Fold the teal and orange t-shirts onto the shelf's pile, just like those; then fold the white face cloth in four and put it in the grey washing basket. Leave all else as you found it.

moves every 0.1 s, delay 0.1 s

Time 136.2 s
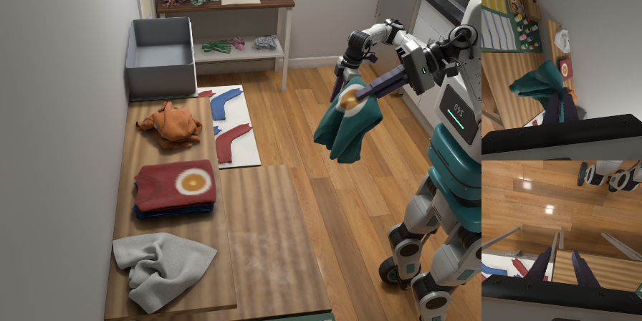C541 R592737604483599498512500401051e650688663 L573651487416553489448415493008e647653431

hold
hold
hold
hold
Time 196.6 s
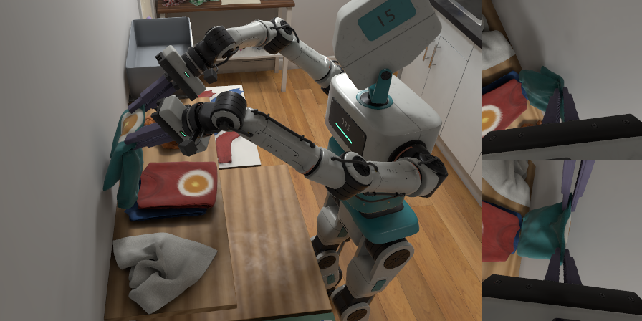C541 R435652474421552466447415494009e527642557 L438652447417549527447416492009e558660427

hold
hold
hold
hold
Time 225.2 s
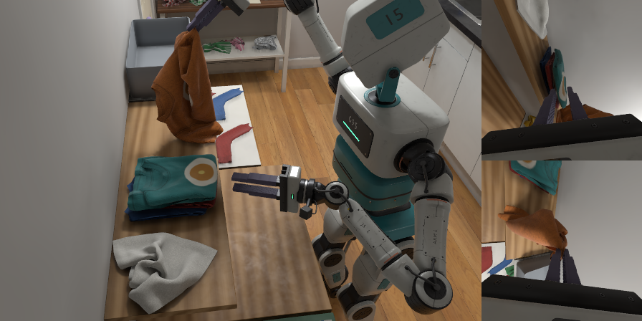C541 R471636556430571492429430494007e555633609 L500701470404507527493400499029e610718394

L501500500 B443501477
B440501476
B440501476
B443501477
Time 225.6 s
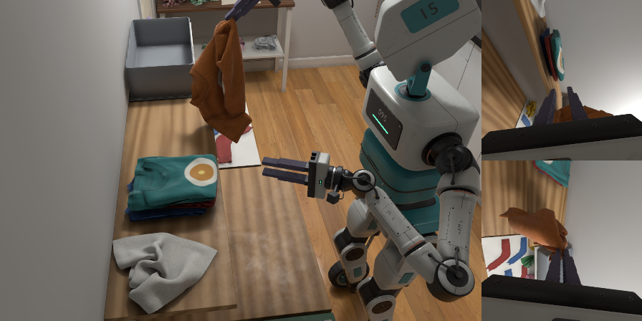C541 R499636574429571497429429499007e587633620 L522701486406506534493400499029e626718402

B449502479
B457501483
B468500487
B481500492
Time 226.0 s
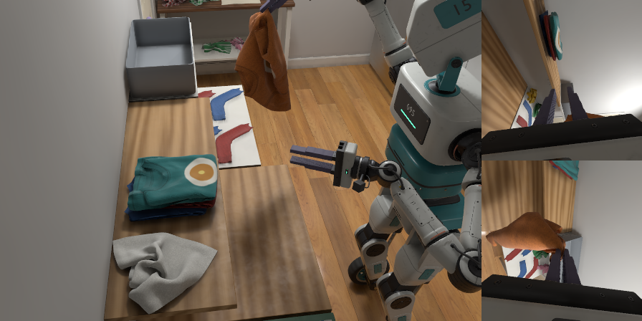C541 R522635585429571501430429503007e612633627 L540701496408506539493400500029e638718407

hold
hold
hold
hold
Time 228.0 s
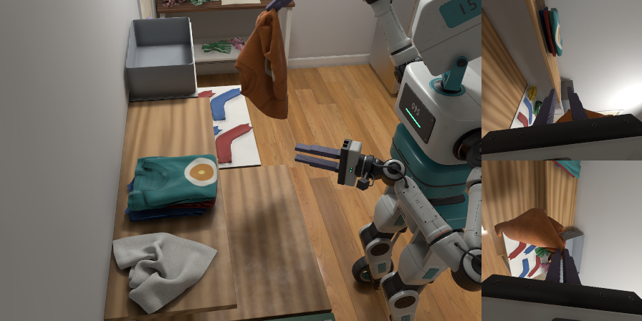C541 R523636586429571502429429503007e613633627 L540701497408507540493400500029e639718407

hold
hold
hold
hold
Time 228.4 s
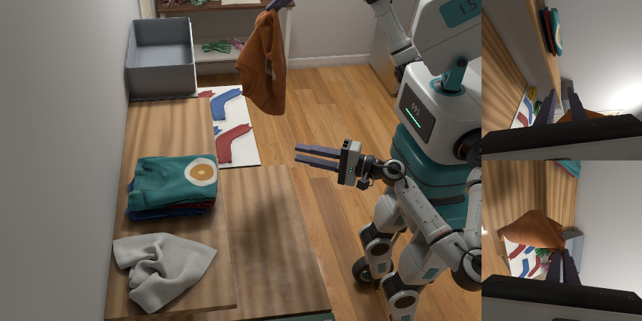C541 R523636586429571502429429503007e613633627 L540701497408507540493400500029e639718407

hold
hold
hold
hold
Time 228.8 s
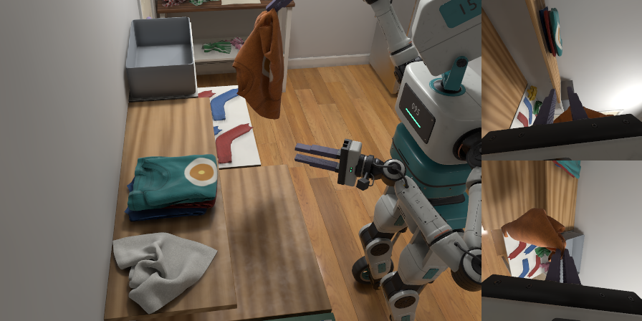C541 R523636586429571502429429503007e613633627 L540701497408507540493400500029e639718407

hold
hold
hold
hold
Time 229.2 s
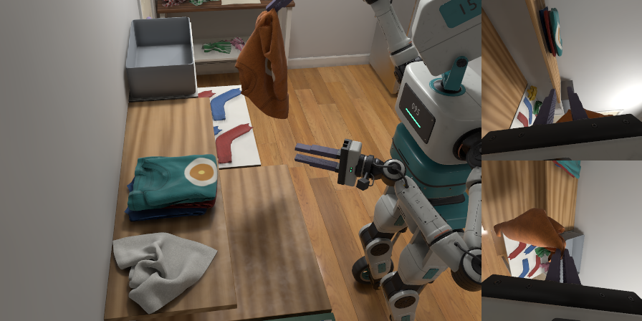C541 R523636586429571502429429503007e613633627 L540701497408507540493400500029e639718407

hold
hold
hold
hold
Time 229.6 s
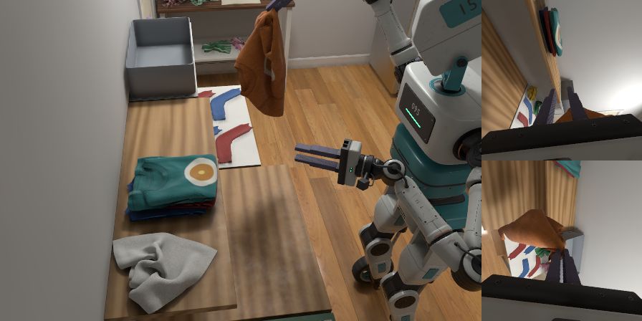C541 R523636586429571502429429503007e613633627 L540701497408507540493400500029e639718407

hold
hold
hold
hold
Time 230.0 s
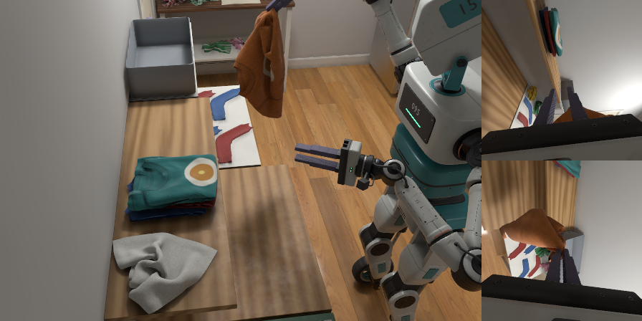C541 R523636586429571502429429503007e613633627 L540701497408507540493400500029e639718407

hold
hold
hold
hold
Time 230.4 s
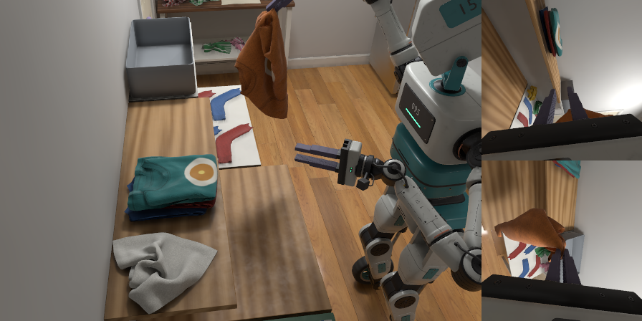C541 R523636586429571502429429503007e613633627 L540701497408507540493400500029e639718407

hold
hold
hold
hold
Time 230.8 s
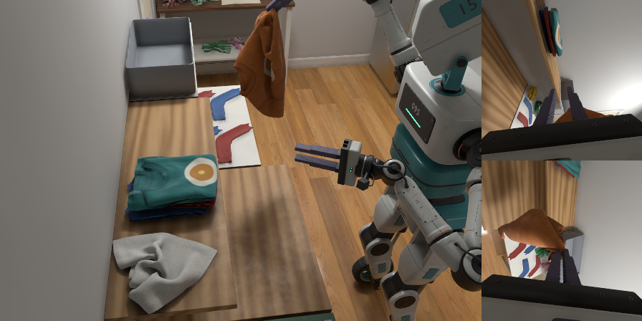C541 R523636586429571502429429503007e613633627 L540701497408507540493400500029e639718407

hold
hold
hold
hold
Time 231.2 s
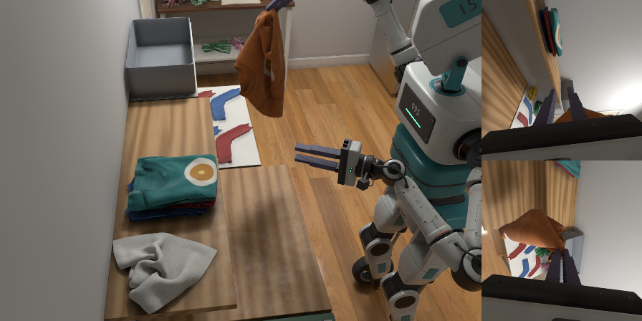C541 R523636586429571502429429503007e613633627 L540701497408507540493400500029e639718407

hold
hold
hold
hold
R500500499500499500500 L500501499499501501500
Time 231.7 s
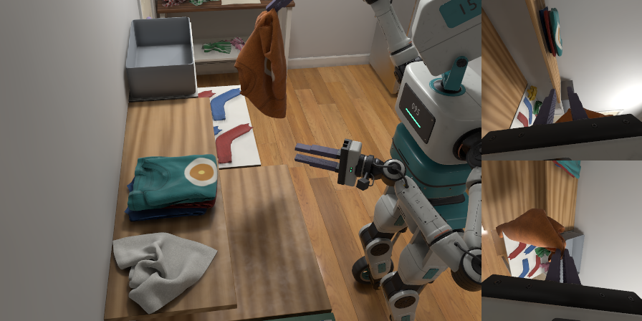C541 R523636586429571502429429503007e613633627 L540701497408507540493400500029e639718407

R500501498500497500500 L501503499497502502500
R500502497500494500500 L501506498495503504500
R500502496500492500500 L500508497494504505505
R501503494500491499500 L501509498493505506500
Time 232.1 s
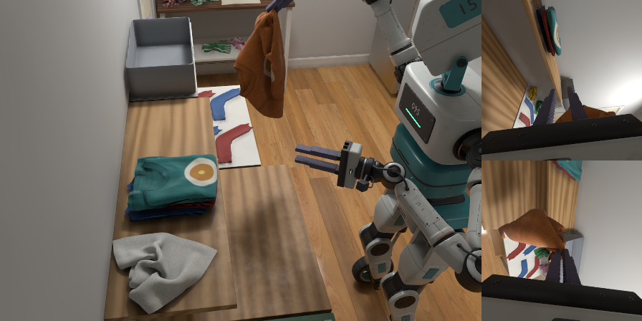C541 R523636585430571497429429499007e613634629 L541703496410505543498400505029e643718405

R501503493500490499500 L502509499492505506500
R501503494500490499500 L502509499492505506500
R501504494500490499500 L501509499492505507504
R500504493500490500500 L501510499492505507500
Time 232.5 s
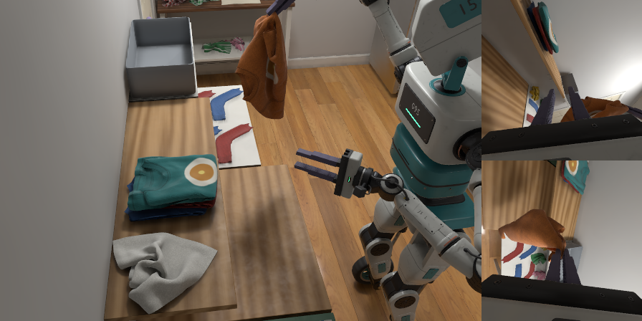C541 R523638582432572487429431488007e612637632 L541707496413502549508402517038e648717404

R501504493500490500500 L501510499492505506500
R501505493500490499500 L501510499492505506500
R501505493500490499500 L502510500492505506505
R501504493500490499500 L502509500492506506500
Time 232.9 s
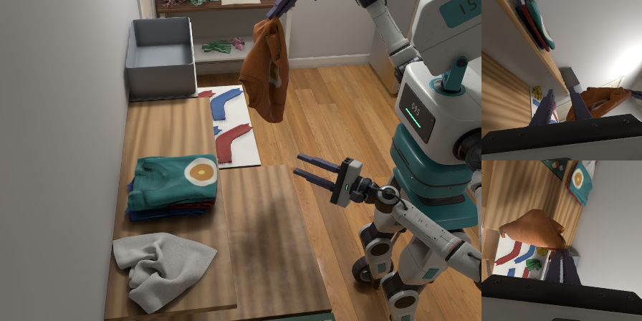C541 R523640578435573477431431477007e610640634 L542712495417499556520406528043e651718403

R501504493500490499500 L501510500492506506500
R501505493500490500500 L501511501492505507500
R502505493500490500500 L502510501492505507504
R502504493500490499500 L502510501492505506500
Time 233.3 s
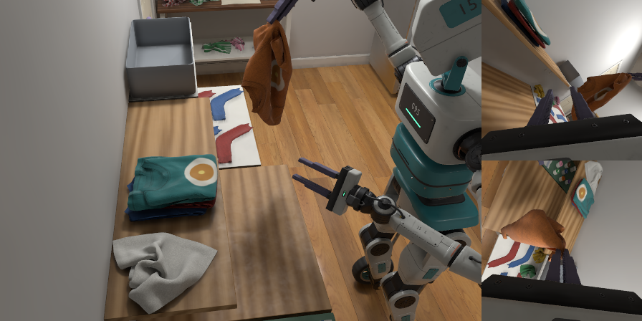C541 R524642575440573467435432466007e608642635 L543716496422498563532413537047e652719403

R502504493500491499500 L502510501492505506500
R502505492501490499500 L502510501492505506500
R502505493501490500500 L503510501492505506505
R502505493500490500500 L503510501492505506500
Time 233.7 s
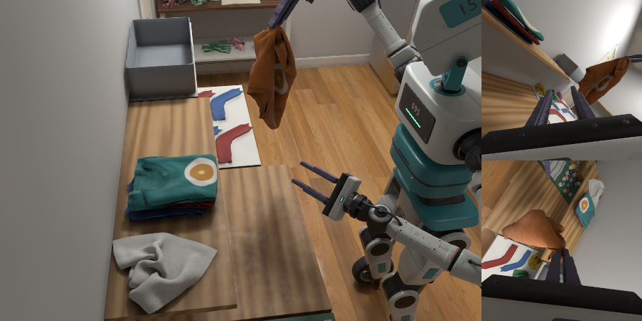C541 R525644572447574459440433456007e606644635 L544721496428499569543422545052e653719403

R502505494500490499500 L502509501492505507500
R502505493499490499500 L502509501493505508500
R502506492499489500500 L502509502494504508500
R503505493499489501500e497503501 L502509503494504508500
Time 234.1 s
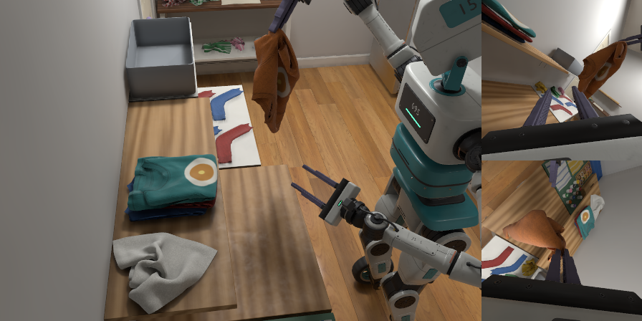C541 R526647569454574451448433447007e603647635 L545725496433499574555433549052e653723404

R503505493499489500500 L503510504494504509500
R502504492499489500500 L504510505494504509500
R502505491500489500500 L503510506494504509500e501515507
R502506491500490500500 L504510508494504509500
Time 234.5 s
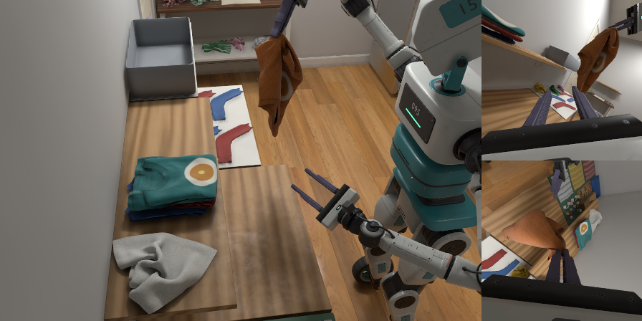C541 R527649565464574442459432439007e601648634 L546730499439497579569448551052e653729407

R502506492499490501500 L505510508494503509500
R502506492499489501500 L504509509494503509500
R503506492499489500500 L504510510493504509500
R503506491499489500500 L505510510493504508500
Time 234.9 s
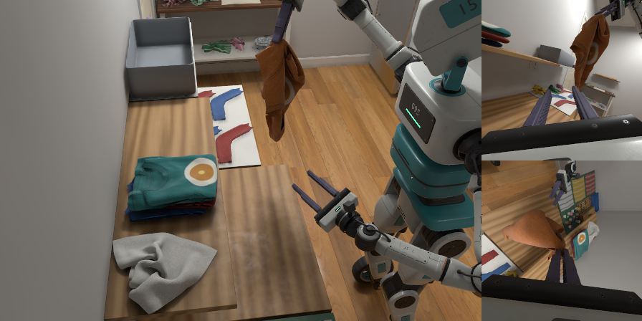C541 R528651562472573437469431434006e597651632 L548734502443497582577462552052e652733410

R502506492499489500500 L506510511494504508500
R502506492499489500500 L506509512494504509500
R503506492499489500500 L505509513494504509500
R503506491500489501500 L506509513494504509500
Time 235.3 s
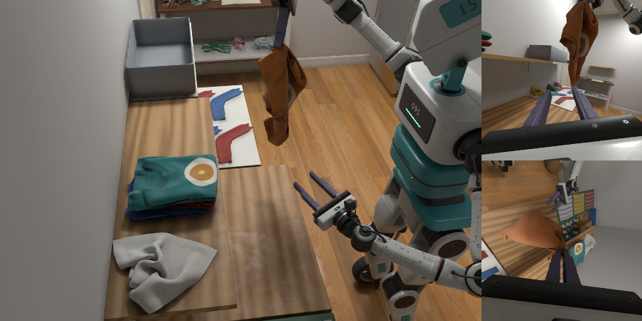C541 R529654558484572432480430431006e593653629 L551738507449497586584478550052e651737413

R503506491500489501500 L507509513494504509500
R502505492499490500500 L506509512494503508500
R502506493499491500500 L505508511494503507506
R502505495500493500500 L504506509496503505500
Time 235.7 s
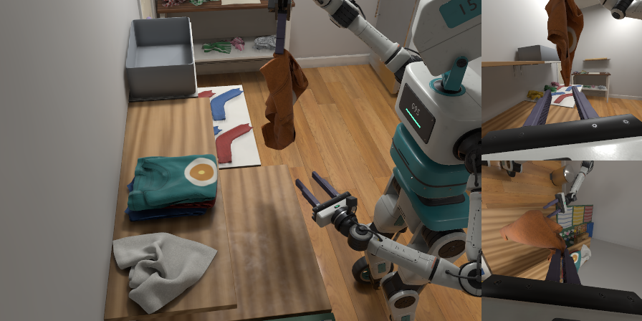C541 R530657554494571430492430429006e590654625 L553743513454499589588494546052e649739415

R502503497500496500500 L502504506498502504500
R501501498 L501502503
L500500501499500500500
R500500500500500500500 L500500500
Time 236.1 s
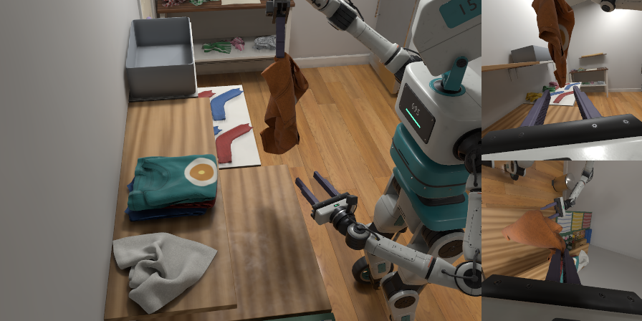C541 R531658553498571429496429429006e589655623 L554744515456499590590499544058e649740416

hold
hold
hold
hold
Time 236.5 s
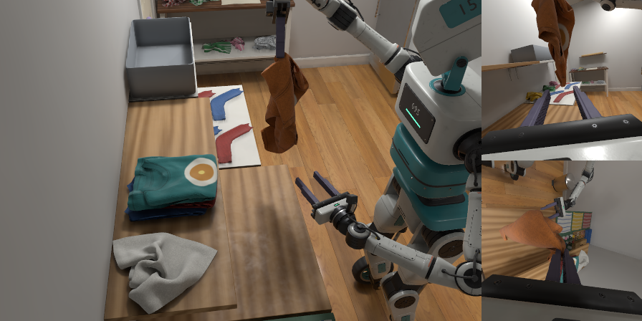C541 R531658553498571429496429429006e589655623 L554744515456500590590499544058e648740416

hold
R499499500
hold
hold
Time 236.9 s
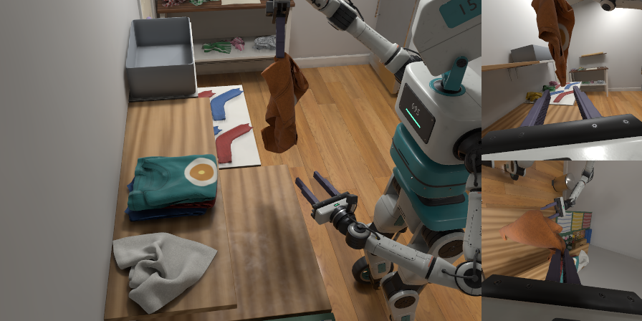C541 R531658553498571429496429429006e589655623 L554744515456500590590499544058e648740416

hold
hold
hold
hold
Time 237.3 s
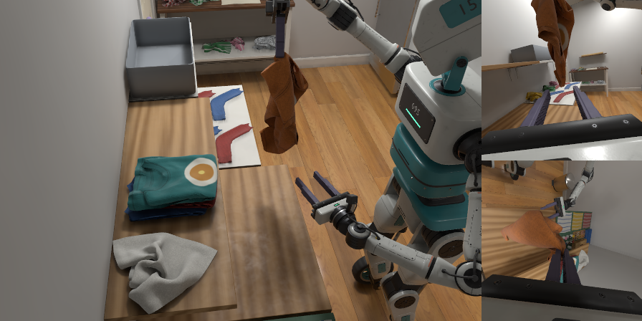C541 R531658553498571429496429429006e589655623 L554744515456500590590499544058e648740416

hold
hold
hold
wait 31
L499500503501500501500
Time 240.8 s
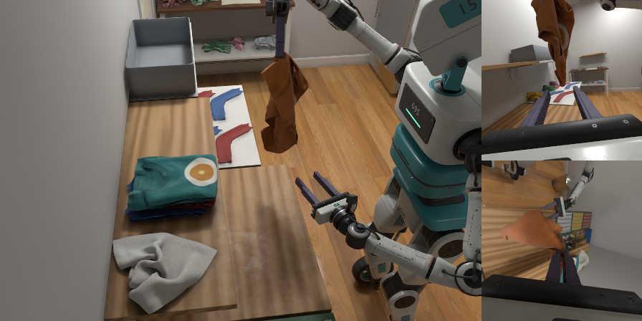C541 R531658553498571429496429429006e589655623 L554744515456500590590499544058e648740416

L498501507502500501500
L496501513504499502500
L494501518505499502500
L493501520505499503500
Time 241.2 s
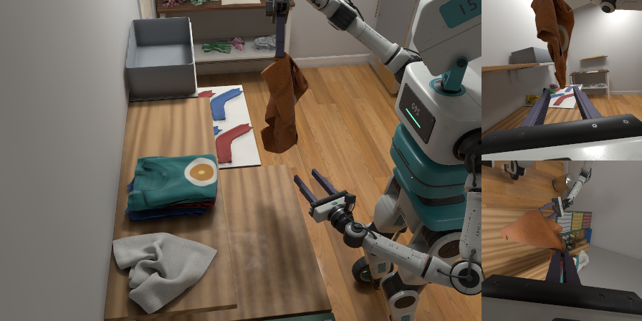C541 R531658553498571430496429429006e589655623 L552744521455494589590499545058e647745421

L492501521506499503500
L492500521507499503500
L491499520506498503500
L491500521506498503500
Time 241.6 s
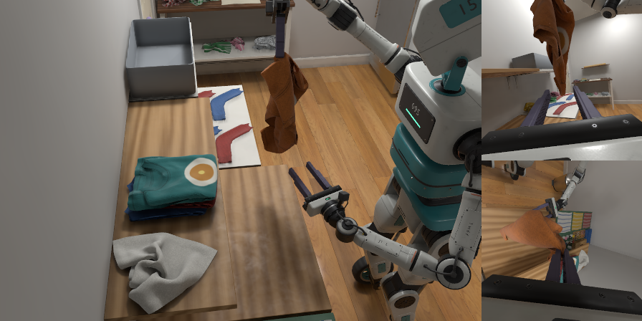C541 R531658553498571430496430429006e589655623 L549744530455483587589499546058e644754432

L492499521506499503504
L492498521504499502500
L491499521502499501500
L490498520e489504519
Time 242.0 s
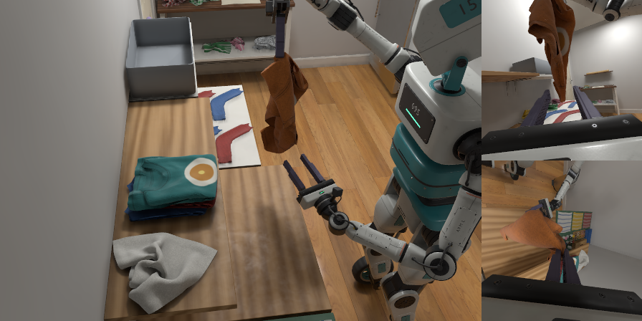C541 R531658553498571430496430429006e589655623 L544744541454476585588499547061e641759444

L489497519
L488495519
L488494519
L489493518500500500500
